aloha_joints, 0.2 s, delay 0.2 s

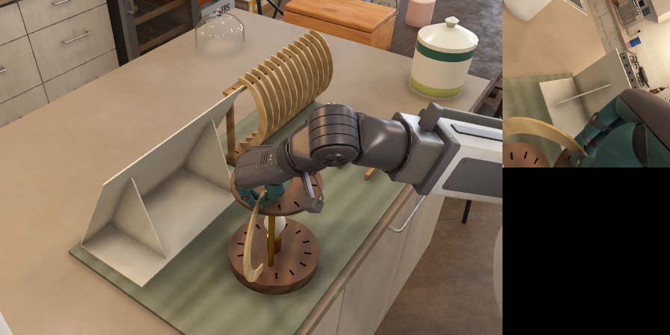R joints -31 109 26 -29 -78 13, 579 217 1179, 7 -34 -94, 98 17 1, 0, tips 15 41 121, 23 58 122, 7 54 123, -8 28 64, -17 31 56. Torso joints 709. Base. Camera 358 812 1776, 28 -72 -64, -93 -36 -1
[-0.548, 1.896, 0.026, -0.510, -1.367, 0.222, 0.00, 0.015, 0.041, 0.121, 0.023, 0.058, 0.122, 0.007, 0.054, 0.123, -0.008, 0.028, 0.064, -0.017, 0.031, 0.056, 0.709, 0.000, 0.000, 0.000]

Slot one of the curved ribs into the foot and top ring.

[-0.549, 1.886, 0.024, -0.511, -1.358, 0.227, 0.00, 0.014, 0.050, 0.118, 0.022, 0.056, 0.121, 0.006, 0.047, 0.119, -0.008, 0.028, 0.063, -0.017, 0.031, 0.058, 0.709, 0.000, 0.000, 0.000]
